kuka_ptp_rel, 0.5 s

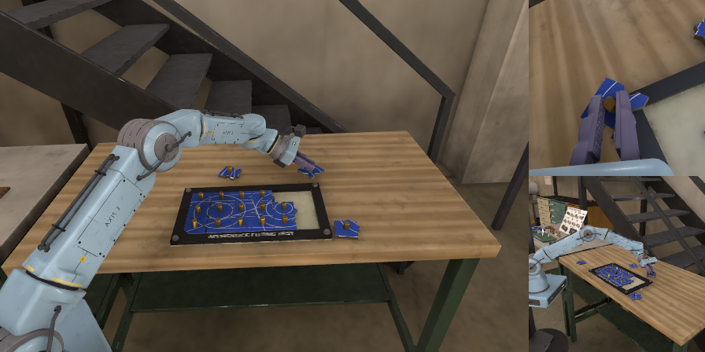R joints -21 57 -11 58 -76 66 -96, 802 56 75, 52 -69 -51, -81 -59 -2, 13. Torso joints 450. Base. Camera 178 -485 594, 54 63 -56, 75 -66 -3

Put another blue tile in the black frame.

PTP_REL {A1 -1.39, A2 1.87, A3 -9.13, A4 -1.26, A5 4.20, A6 30.39, A7 -1.82}
GRIP(0.2)
